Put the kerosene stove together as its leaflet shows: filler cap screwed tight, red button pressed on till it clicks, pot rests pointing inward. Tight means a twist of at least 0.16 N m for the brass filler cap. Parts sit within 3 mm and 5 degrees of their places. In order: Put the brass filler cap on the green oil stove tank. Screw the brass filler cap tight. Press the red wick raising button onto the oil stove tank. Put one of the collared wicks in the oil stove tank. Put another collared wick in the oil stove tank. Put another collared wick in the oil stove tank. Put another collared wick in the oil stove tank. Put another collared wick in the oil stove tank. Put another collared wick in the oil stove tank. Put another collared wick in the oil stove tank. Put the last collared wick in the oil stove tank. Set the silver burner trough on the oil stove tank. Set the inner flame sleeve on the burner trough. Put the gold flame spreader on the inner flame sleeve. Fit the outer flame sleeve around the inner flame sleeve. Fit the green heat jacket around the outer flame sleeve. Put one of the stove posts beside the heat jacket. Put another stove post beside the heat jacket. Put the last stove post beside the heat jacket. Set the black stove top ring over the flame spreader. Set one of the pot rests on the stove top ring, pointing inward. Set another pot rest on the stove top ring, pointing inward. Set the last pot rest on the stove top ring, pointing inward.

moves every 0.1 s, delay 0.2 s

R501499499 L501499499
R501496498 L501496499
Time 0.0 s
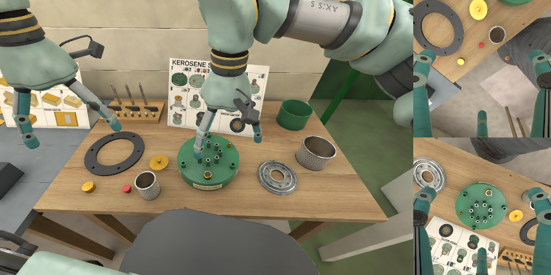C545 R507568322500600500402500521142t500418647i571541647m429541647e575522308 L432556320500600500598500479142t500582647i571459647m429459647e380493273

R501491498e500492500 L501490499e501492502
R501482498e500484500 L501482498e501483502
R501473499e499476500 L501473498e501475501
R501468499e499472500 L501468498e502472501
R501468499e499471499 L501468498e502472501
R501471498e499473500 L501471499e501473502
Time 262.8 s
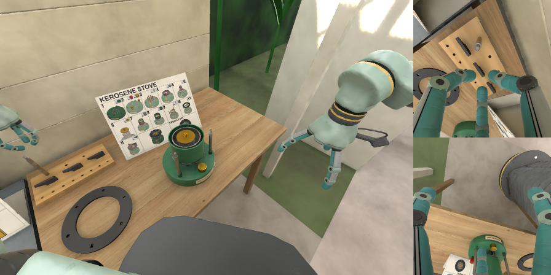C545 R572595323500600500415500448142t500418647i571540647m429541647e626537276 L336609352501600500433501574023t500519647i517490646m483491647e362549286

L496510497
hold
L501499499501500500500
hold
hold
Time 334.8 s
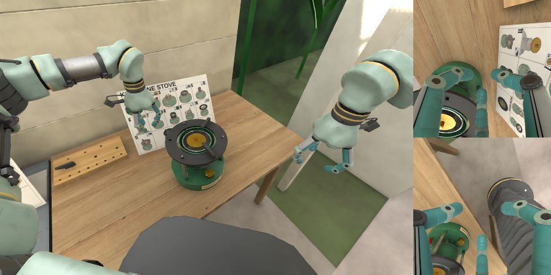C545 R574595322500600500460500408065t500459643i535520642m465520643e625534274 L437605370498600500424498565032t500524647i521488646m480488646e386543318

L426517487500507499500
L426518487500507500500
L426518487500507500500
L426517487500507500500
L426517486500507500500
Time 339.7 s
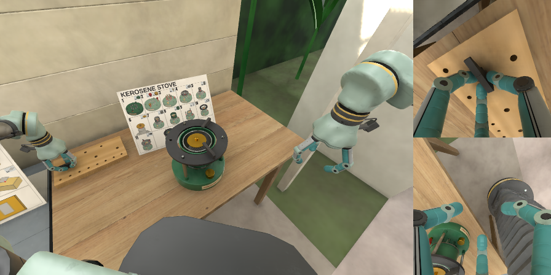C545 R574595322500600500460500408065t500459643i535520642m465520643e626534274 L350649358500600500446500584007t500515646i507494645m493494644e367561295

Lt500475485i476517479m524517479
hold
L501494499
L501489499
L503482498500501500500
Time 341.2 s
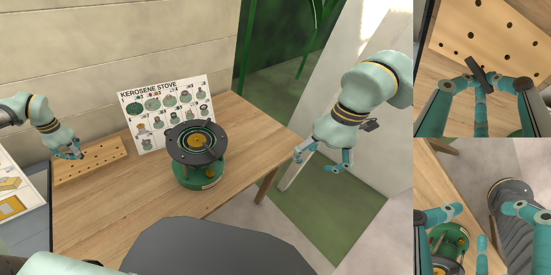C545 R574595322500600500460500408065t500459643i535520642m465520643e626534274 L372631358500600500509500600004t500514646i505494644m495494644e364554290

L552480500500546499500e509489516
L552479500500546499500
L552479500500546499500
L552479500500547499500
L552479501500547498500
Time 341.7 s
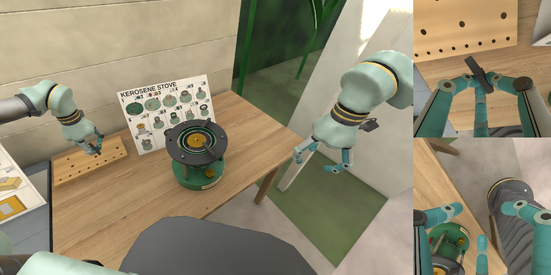C545 R574595322500600500460500408065t500459643i535520642m465520643e626534274 L394623359501600499571500570004t500514646i505494644m495494644e367549296

L552480500500547498500
L552480500500546498500
L553480500500546499500
L553479500500546499500e525482528
L552479501501547499500e527482528
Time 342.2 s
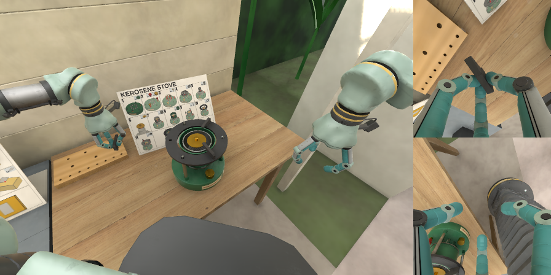C545 R574595322500600500460500408065t500459643i535520642m465520643e626534274 L416615359502600499600499508004t500514646i505494644m495494644e374545305

L552479501501547498500e529480527
L552480500501547498500e531482527
L552480500500546498500e533483527
L552480500500546498500
L551481500501546498500
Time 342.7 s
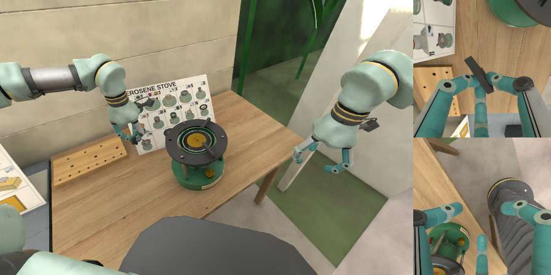C545 R574595322500600500460500408065t500459643i535520642m465520643e625534274 L438607359502600498582498442004t500514646i505494644m495494644e385536315

L549484500501545498500
L545487500501541498500
L539492500501536499500
L532498500501529499500
L523505499500521499500
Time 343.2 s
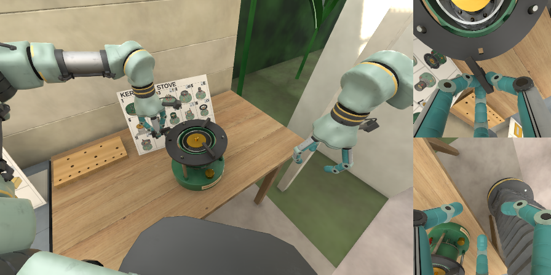C545 R573595322500600500460500408065t500459643i535520642m465520643e625534274 L459600359502600498529497404004t500514646i505494644m495494644e399531324

L513511499500512499500
L505511499
L501507499
hold
hold
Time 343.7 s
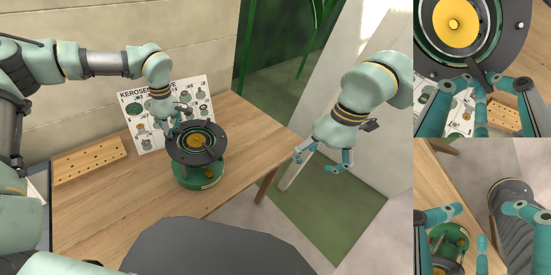C545 R573595322500600500460500408065t500459643i535520642m465520643e625534274 L467604359503600497505497400004t500514646i505494644m495494644e404532327

hold
hold
hold
L499499499
L498500499
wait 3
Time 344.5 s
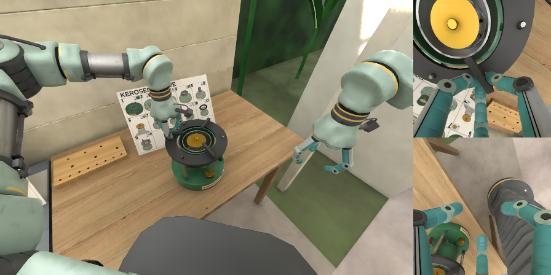C545 R574595322500600500460500408065t500459643i535520642m465520643e625534274 L467604360503600497505497400004t500514646i505494644m495494644e404533327

hold
L500498499
L500498500
hold
L500499499
L500501499
L500502498
L500503499
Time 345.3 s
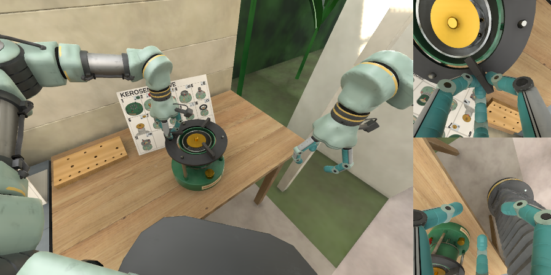C545 R573595322500600500460500408065t500459643i535520642m465520643e625534274 L467605360503600497505497400004t500514646i505494644m495494644e404533327

L500503499
L500504499
L500505499
L499505498
L499505498
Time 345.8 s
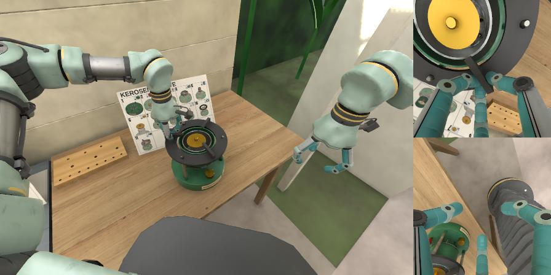C545 R573595322500600500460500408065t500459643i535520642m465520643e625534274 L467607360503600497505497400004t500514646i505494644m495494644e404534328

hold
L500501499
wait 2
Lt500487494i487509491m513509491
L500499499t500499500i499500500m501500500
Lt500501500i501499500m499499500
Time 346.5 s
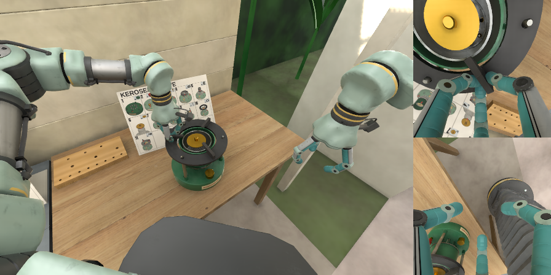C545 R574595322500600500460500408065t500459643i535520642m465520643e625534274 L467608360503600497505497400004t500514646i505494644m495494644e404535328

L499498499t500502500i502499500m498499500
Lt500503499i503499499m497499499
L499496499t500507499i508497500m492497500
L500490498t500508500i510496502m490496502
L500482498t500504500i509497502m491497502
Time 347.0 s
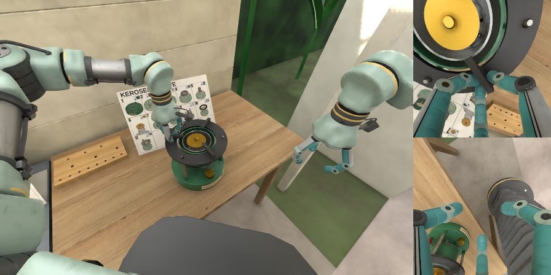C545 R574595322500600500460500408065t500459643i535520642m465520643e625534274 L467608360503600497505497400011t500518646i508492644m492492644e404535328

L498471495t500501501i506498502m494498502
L495462490t500503500i507497501m493497501
L488457477t500509501i511495501m489495501
L481458463t500509500
L474464451i507497500
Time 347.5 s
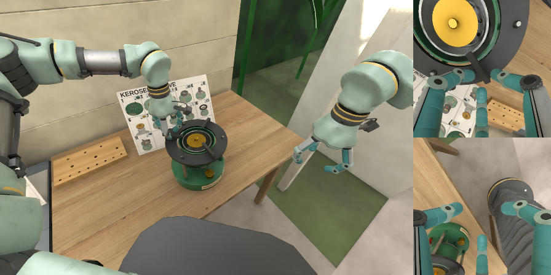C545 R573595322500600500460500408065t500459643i535520642m465520643e625534274 L465598358503600497505497400032t500525646i520488646m480488646e401528324

L470471443
L468479440499500500500
L467485439
L470494443
L474501451
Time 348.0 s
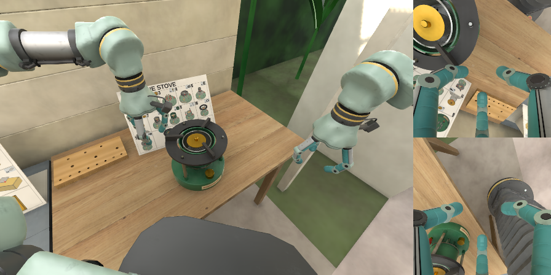C545 R574595322500600500460500408065t500459643i535520642m465520643e625534274 L454585337503600498505498400049t500533647i529484647m472484647e384525311

L482508465
L490511479
L496508490
L499504496
hold
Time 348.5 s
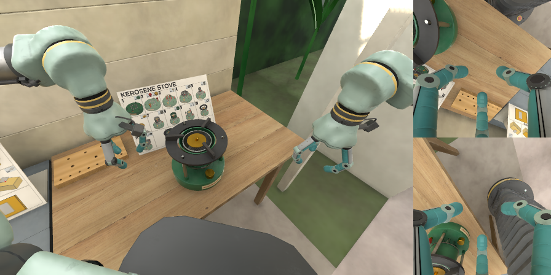C545 R574595323500600500460500408065t500459643i535520642m465520643e626534275 L445587321503600498505497400049t500533647i529484647m472484647e376529303

hold
hold
hold
hold
hold
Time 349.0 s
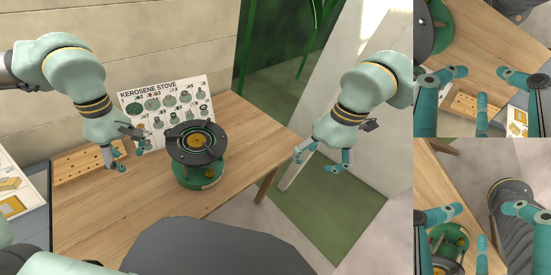C545 R574595322500600500460500408065t500459643i535520642m465520643e625534274 L445588321503600497505497400049t500533647i529484647m472484647e375529303

hold
hold
hold
hold
hold
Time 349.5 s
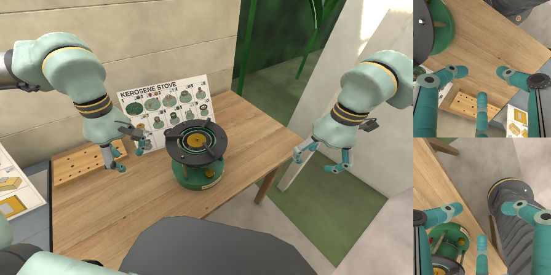C545 R574595322500600500460500408065t500459643i535520642m465520643e625534274 L445588321503600497505497400049t500533647i529484647m472484647e375529303

done
